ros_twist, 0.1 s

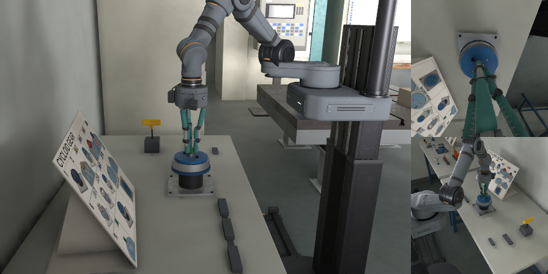R 521 175 135, 0 0 -100, -71 -71 -1, 17. Base. Camera 558 1329 532, -7 -95 -30, -100 7 2

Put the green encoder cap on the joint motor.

twist: {linear: {x: 0.000, y: 0.000, z: 0.000}, angular: {x: 0.00, y: 0.00, z: 0.00}}
gripper: {position: 0.010}
cmd_vel: {linear: {x: 0.000, y: 0.000}, angular: {z: 0.00}}
